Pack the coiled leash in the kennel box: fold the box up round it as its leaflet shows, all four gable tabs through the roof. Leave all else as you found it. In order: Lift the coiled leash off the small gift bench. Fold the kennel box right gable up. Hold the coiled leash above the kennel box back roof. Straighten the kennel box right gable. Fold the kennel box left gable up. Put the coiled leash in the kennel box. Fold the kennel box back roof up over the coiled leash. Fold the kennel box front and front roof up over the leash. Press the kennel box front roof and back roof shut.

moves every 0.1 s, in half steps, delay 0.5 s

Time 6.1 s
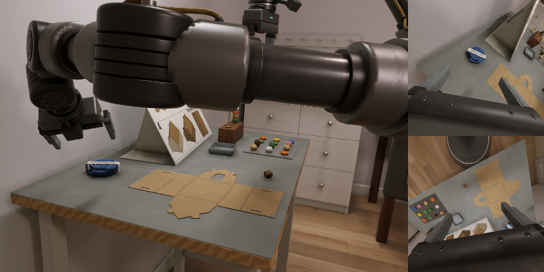C515 R535511461500600500446500416110e601432480 L437554435499569572597484516110e485503339

L504490509492504507500
L502494506493502505500
hold
hold
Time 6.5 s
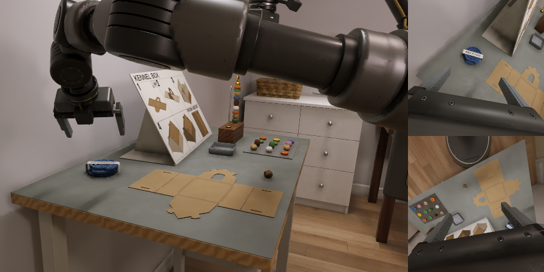C515 R535511461500600500446500416110e601432480 L440551442499579562600495508110e486494352

hold
hold
L497508514
L492520529
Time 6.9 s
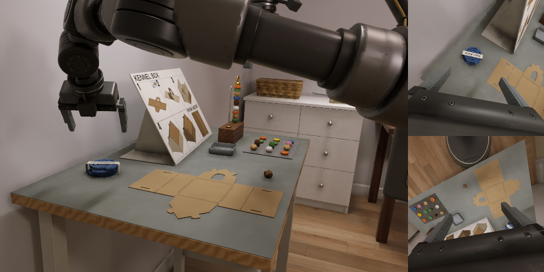C515 R535511461500600500446500416110e601432480 L440549443497582557600500506110e487490357

L490530540
L488534541
L486538542
L487544544
L487546544
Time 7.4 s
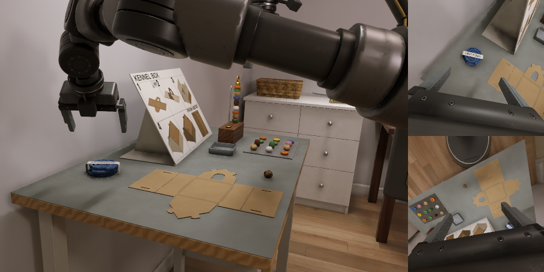C515 R535511461500600500446500416110e601432480 L440550445497582557600500506110e487490358

L487548544
L489550539
L491552536
L493552531501500502500
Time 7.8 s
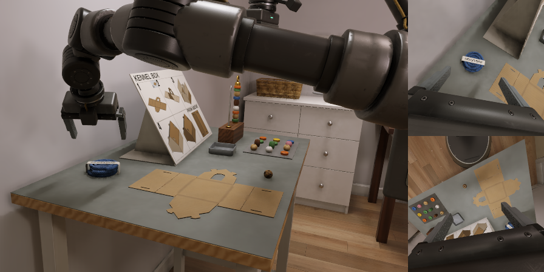C515 R535511461500600500446500416110e601432480 L438557453497582557600500506110e487494369

L494552528e517544549
L496552523e516544541
L497550520e515544539
L500546515500500500500
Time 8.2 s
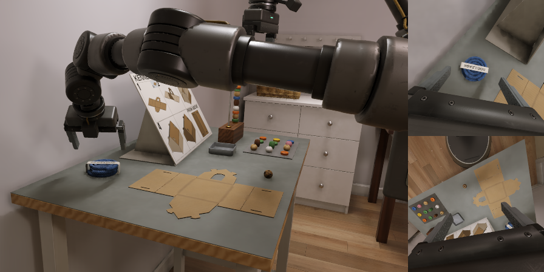C515 R535511461500600500446500416110e601432480 L435567461497582557600500506110e490501382

L501540513
L501524508
hold
hold
